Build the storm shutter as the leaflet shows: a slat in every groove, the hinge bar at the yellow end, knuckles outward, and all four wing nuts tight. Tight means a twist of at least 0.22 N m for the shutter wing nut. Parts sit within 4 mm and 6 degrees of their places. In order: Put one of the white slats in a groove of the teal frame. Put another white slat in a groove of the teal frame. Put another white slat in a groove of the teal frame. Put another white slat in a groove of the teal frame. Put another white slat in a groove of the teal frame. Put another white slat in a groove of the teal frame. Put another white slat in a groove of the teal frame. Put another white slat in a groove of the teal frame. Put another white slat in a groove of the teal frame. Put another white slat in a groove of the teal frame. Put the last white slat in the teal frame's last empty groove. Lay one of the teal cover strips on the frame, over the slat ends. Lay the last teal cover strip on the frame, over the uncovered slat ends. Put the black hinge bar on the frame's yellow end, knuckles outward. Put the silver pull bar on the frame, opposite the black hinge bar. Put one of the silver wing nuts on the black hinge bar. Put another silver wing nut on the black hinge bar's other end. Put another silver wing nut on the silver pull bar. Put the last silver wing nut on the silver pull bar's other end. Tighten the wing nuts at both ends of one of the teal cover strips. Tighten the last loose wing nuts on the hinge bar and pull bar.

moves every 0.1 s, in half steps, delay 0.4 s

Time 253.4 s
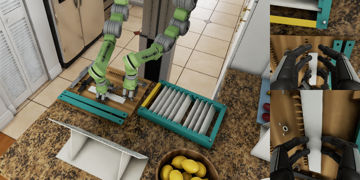C546 R465761488511596524458527413028t518479630i518523632m482523632r482479631e474682547 L502742469500600501458501409016t519516647i518484646m482484647r482515647e549693530

R504488511i500496499m500495498
R504488513i500496499m500495498
R505488515i500495499m500494498
R505490517i500495498
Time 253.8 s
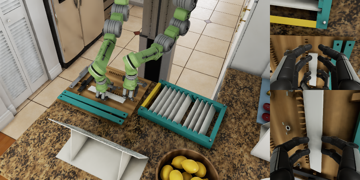C546 R465759488511596524458526413029t518479630i518524632m482524632r482479631e475681548 L502742469500600501458501409016t519516647i518484646m482484647r482515647e549693530

R505492517
R505496515m500496499
R504498513
R504500511i500499501
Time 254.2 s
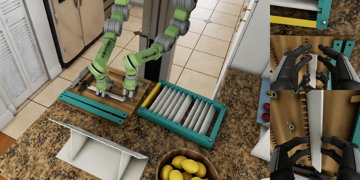C546 R466756489511597524458526413028t518479630i518522631m482522631r482479631e475680550 L502742469500600501458501409016t519516647i518484646m482484647r482515647e549693530

Rm500499501
R502504508m500500502
Ri500501502
Ri500502502m500501502
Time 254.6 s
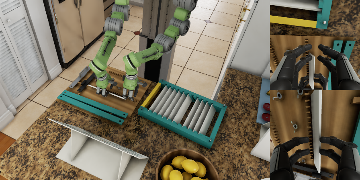C546 R467753491511597524458526413024t518479630i518519629m482519629r482479631e476680551 L503742469500600501458501409016t519516647i518484646m482484647r482515647e549693530

R503502510i500502502m500501502
R503500510i500502502m500502502e498506501
R504500511i500502502e499510503
R504498511i500502502m500501502e499512504
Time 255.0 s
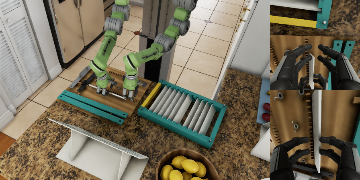C546 R467753491511597524458526413024t518479630i518519629m482519629r482479631e476680551 L502742469500600501458501409016t519516647i518484646m482484647r482515647e549693530

R504498513e499512504 Le497498497
R504500513e501512504 Le497496497
R504502513m500500501e501512504 Le499494496
R506502513e501510504
